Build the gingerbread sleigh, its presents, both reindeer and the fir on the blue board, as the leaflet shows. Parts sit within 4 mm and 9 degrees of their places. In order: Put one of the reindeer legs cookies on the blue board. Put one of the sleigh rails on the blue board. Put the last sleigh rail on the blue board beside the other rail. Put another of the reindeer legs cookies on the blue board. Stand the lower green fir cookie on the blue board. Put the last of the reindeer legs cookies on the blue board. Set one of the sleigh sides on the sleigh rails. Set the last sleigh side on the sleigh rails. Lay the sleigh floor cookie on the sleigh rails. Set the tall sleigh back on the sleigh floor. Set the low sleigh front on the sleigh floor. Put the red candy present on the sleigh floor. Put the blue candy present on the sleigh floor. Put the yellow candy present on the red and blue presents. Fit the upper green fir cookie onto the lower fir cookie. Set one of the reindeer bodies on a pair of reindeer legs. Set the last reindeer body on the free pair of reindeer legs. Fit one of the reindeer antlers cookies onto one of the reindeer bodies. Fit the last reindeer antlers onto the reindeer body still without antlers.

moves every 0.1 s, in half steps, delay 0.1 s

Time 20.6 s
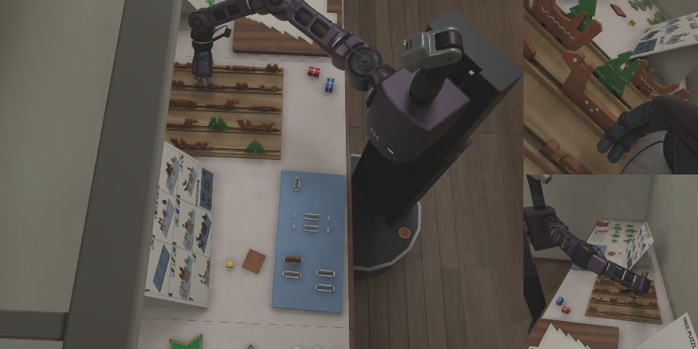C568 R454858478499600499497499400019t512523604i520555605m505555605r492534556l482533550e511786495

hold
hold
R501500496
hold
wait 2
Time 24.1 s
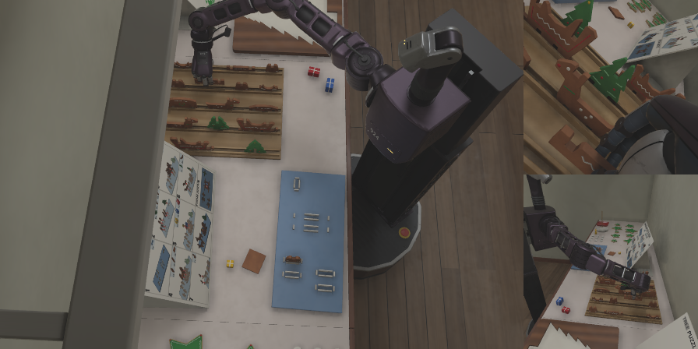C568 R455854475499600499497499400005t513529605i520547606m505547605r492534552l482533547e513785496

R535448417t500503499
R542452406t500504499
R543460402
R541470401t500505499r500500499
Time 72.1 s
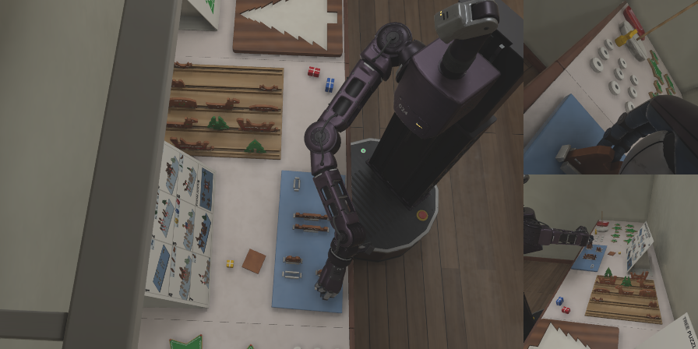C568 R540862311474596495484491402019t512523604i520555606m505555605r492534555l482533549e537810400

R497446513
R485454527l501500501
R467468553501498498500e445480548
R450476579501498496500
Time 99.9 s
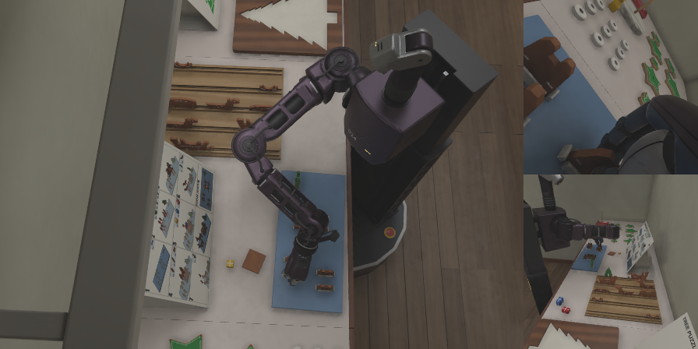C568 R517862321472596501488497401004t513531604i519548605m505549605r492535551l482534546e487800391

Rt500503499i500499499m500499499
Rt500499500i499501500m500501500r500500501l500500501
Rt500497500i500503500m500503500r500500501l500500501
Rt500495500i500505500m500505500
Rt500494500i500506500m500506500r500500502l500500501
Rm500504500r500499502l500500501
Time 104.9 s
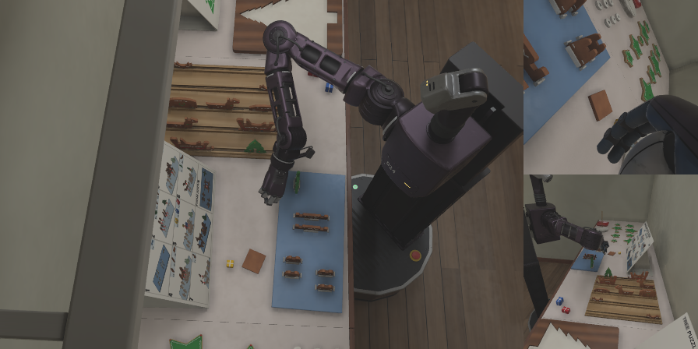C568 R500846378464593501493498400018t512524604i519555605m505555605r492534556l482533550e510783461

R470486598
R475488605502496504500
R479494609
R486496610503498503500e604504548
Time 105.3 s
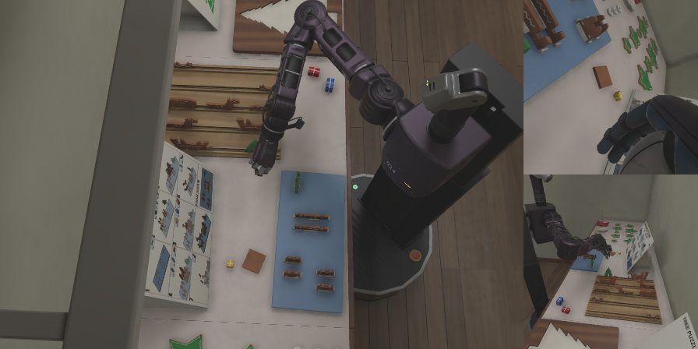C568 R494844399462593501495498400018t512524604i519555605m505555605r492534556l482533550e532787479

R492498610503498503500
R497504606502496504500
R500512606e584502520
R504524596503498503500e569512512
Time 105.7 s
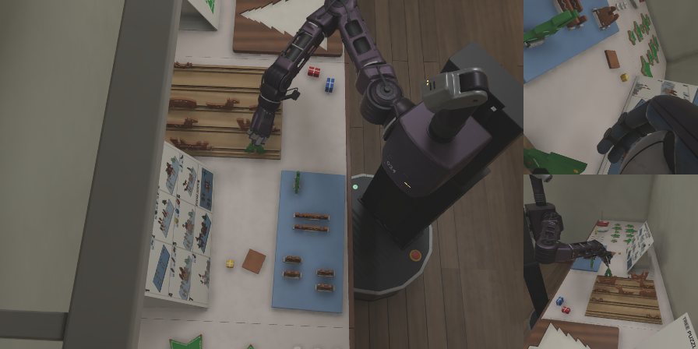C568 R492844422460592501496499400018t512524604i519555605m505555605r492534556l482533550e553786488

R506536582503498503500e551522505
R503546551e527518502
R500548521
R499532504
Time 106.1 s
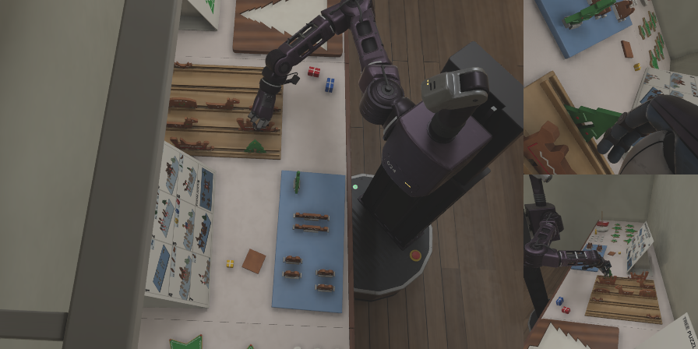C568 R493852437459591501497500400018t512524604i519555605m505555605r492534556l482533550e564790490

hold
R500500497
hold
hold
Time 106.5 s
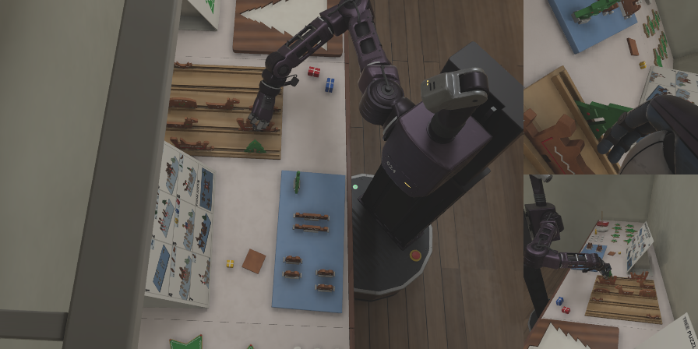C568 R493855437459591501497500400018t512524604i519555605m505555605r492534556l482533550e563791490

hold
R498500496
R497500495
hold
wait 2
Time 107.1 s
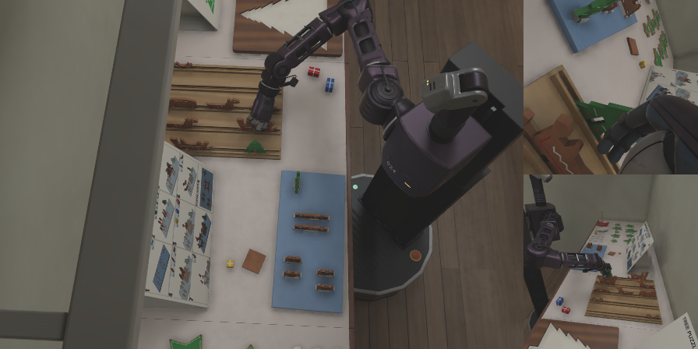C568 R492855437459591501497500400018t512524604i519555605m505555605r492534556l482533550e562790489

R500514500
R500530503
R500534503
R500528500
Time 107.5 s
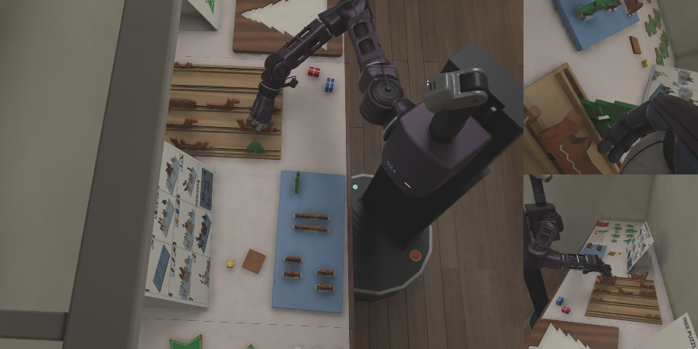C568 R492858438459591501497500400018t512524604i519555605m505555605r492534556l482533550e562791489

R501516498
hold
hold
hold
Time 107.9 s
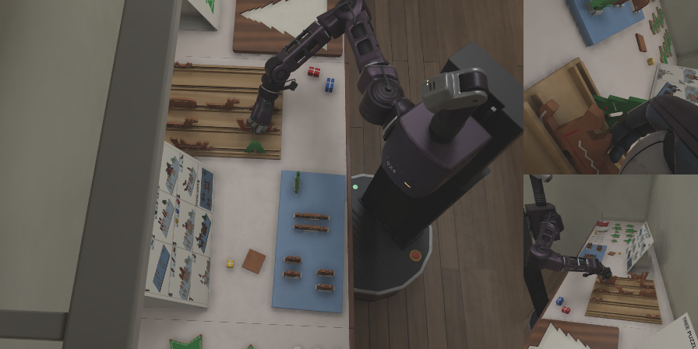C568 R492861438459591501497500400018t512524604i519555605m505555605r492534556l482533550e561792489

Rt500505500i501495500m500496500
hold
Ri500495500m500495500
Rt500504500i500496500m500495500
Rt500504499i499498499m500498499
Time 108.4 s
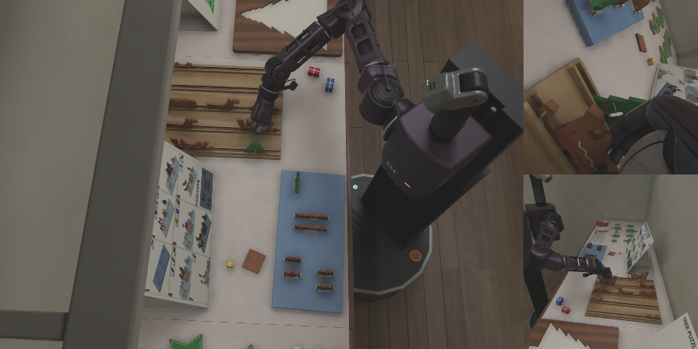C568 R492861438459591501497500400009t513528604i520550605m505551605r492534556l482533550e561792489

Rt500502500i500498500m500498500
Rt501506498i499497499m500498499r500500499
Rt501511496i499493498m500494498r500500497l500500498
Rt502517493i498491496m499492496
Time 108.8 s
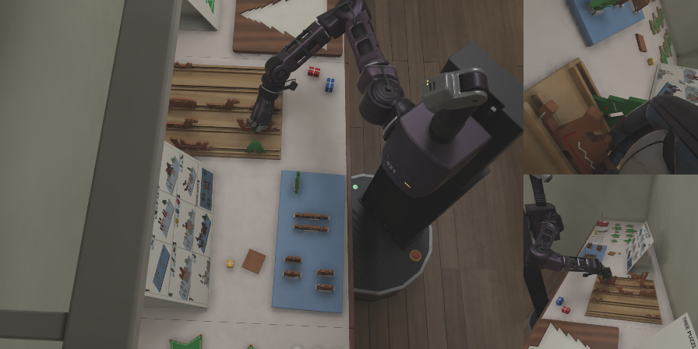C568 R492861438459591501497500400005t513531604i520549605m505549605r492534555l482533550e561792489

Rt502515494
R500492497r500500498l501500498
R500480497r500500498
R501464498r500500498l501500498
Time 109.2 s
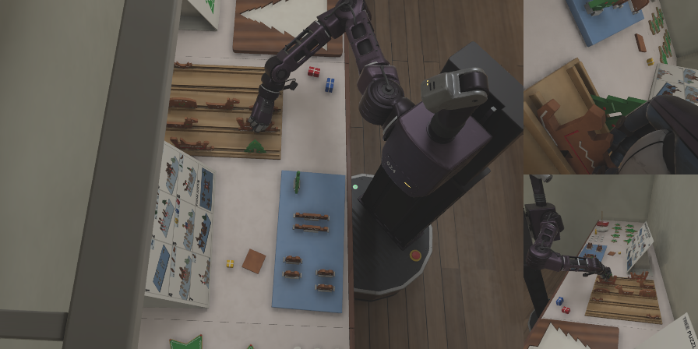C568 R492860438459591501497500400003t513532604i519548605m505548604r492534552l483533547e561792489

R501450498t501515494r500500498l500500498
R501456498
R500478497r500500498l500500498
hold
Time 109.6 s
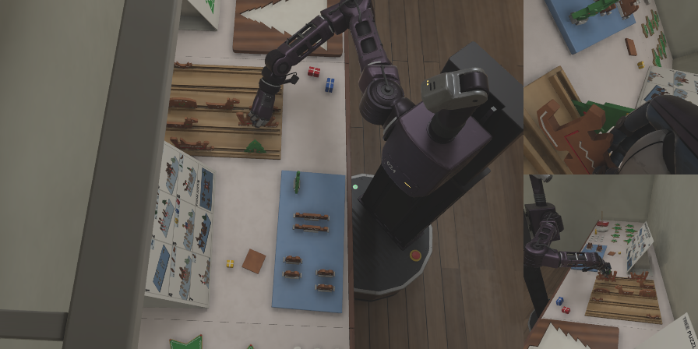C568 R492852438459591501497500400003t512532604i519548605m505548604r492534550l483533545e564790490

hold
Rr499501499l500501499
R498486493
R493460483500504500500
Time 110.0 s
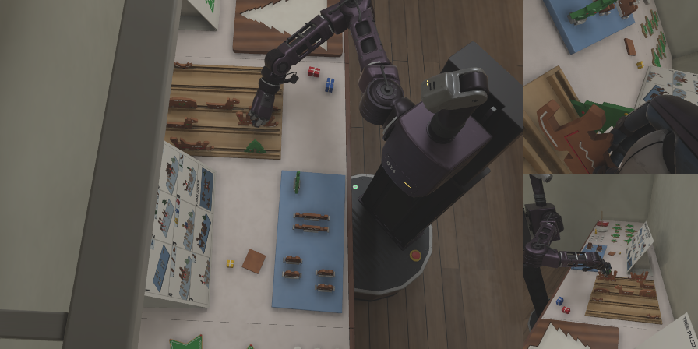C568 R492852438459591501497500400003t512532604i519548605m505548604r492534549l482533544e564789490

R483442464500510500500e480480499
R471438435500518500500r500501499l500501499e454478495
R464448413500524500500e427480487
R462458398500528500500e412492479
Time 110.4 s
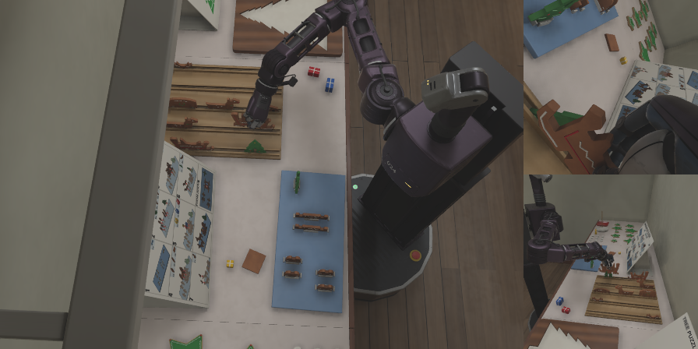C568 R488841429459591505488501401003t512532604i519548605m505548604r491535548l482534543e559786489

R464470392500534500500e400502471
R467476392499536502500e391506455
R474484395499538502500
R483490400499540502500
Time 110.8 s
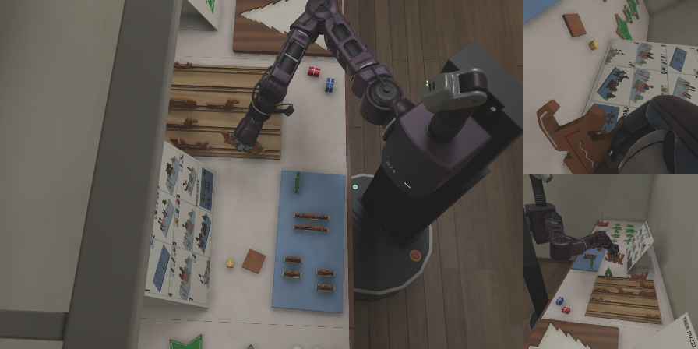C568 R481835408462591515466501406003t512532604i519548605m505548604r492535547l482535543e539785483

R495496405499540502500
R505498406499540502500
R512504413500538500500
R521508415500538500500
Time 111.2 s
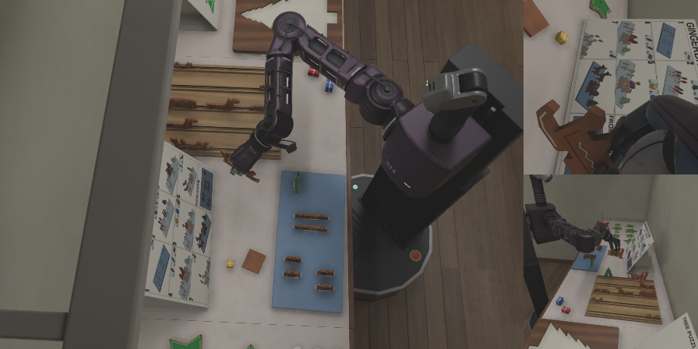C568 R480834390467591524441500419003t512532604i519548605m505548604r492535547l482535543e516783467

R531510421498534499500
R535508438499530502500e443398371
R532504454500528503500e464368368
R534504461502530501500e485376356
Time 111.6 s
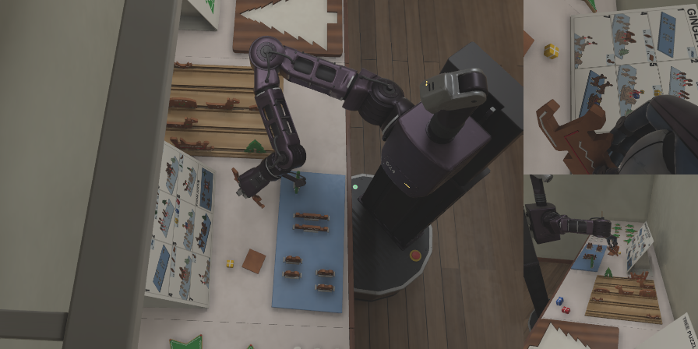C568 R486836375473591530425499434003t512532604i519548605m505548604r492535547l482535543e500775442

R551514454501534498500e500402333
R563516452500538500500t501514495i499492498m500492497r500501499e517422319
R575518454500540500500e535444323
R585520457500538500500e548466335
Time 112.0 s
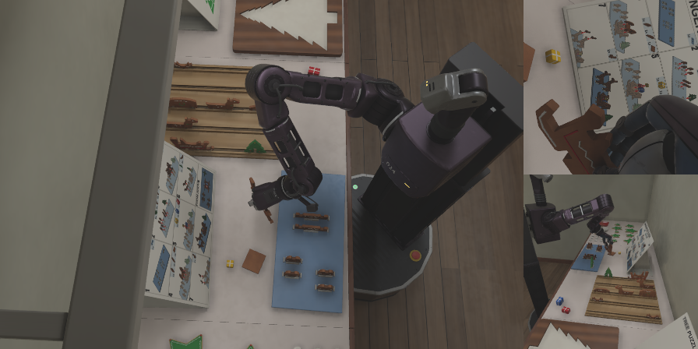C568 R496839366480591536411499455003t512532604i519548605m505548605r492536547l482535543e499754409

R595524464500538500500e558486349
R603524470500536500500t500511496i499495498m500495497e567498362
R608522477500536500500t500509497i500496498m500496497e570506380
R608524483500534500500t500507498i500497499m500497498e561522399
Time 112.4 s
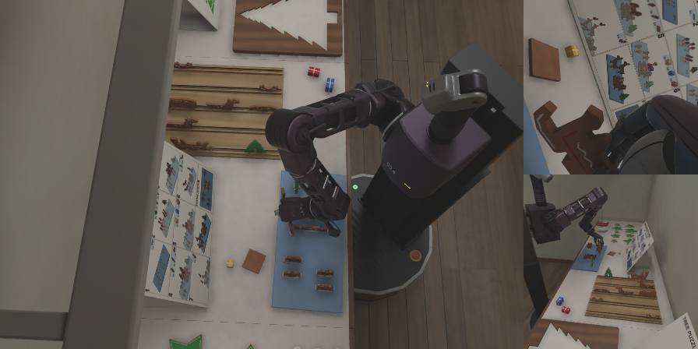C568 R516844360490591540402499479003t512531604i519547605m505547605r492536547l482535542e511750377

R607526487500532497500t500506498e554532417
R593530494500526497500t500508497m500495498e548536433
R572530496500518497500
R545524500501512498500i499496498
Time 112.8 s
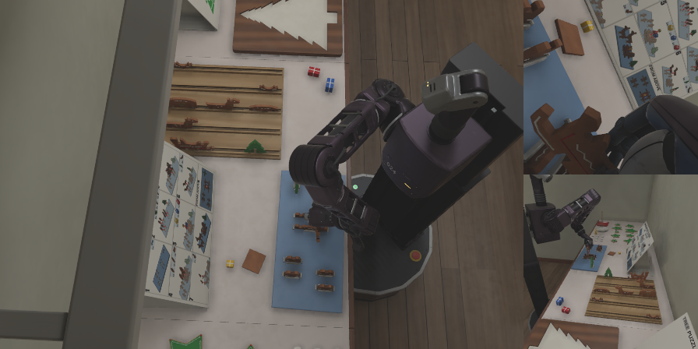C568 R536850358499591541400498500004t512531604i520547605m506548605r492536547l482535542e523755359

R521512500t500509497i499495498
Rt501510497m499494498
Rt501512496i499495498m499493497
hold
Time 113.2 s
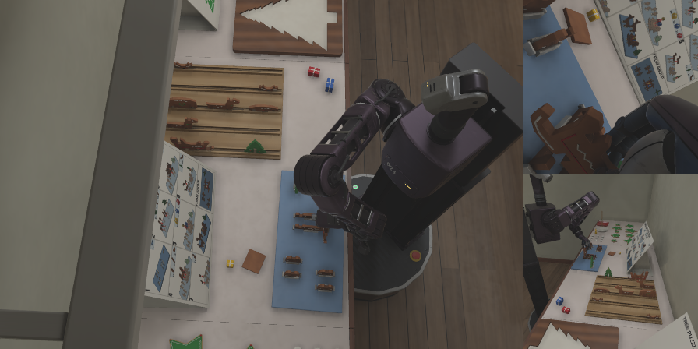C568 R540852358501591542400499504004t512531604i520547605m506548605r492536547l482535542e526759355

hold
Rt501511496m499494497
R502500501
Rt501510497i499495499
hold
